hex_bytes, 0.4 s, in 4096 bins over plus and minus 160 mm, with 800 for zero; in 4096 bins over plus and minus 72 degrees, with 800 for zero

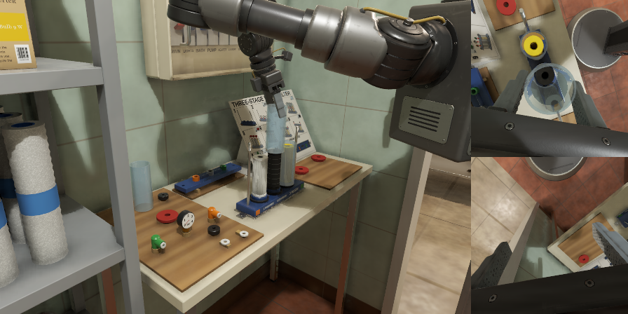R 577 58 966, 0 100 0, -95 0 -31, 110. L 122 204 965, 33 94 10, 29 0 -96, 57. Base. Camera 481, 0 34 94, 100 -1 0

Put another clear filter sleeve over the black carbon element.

80080080080080080000071A7FFA788008008008E7800800800
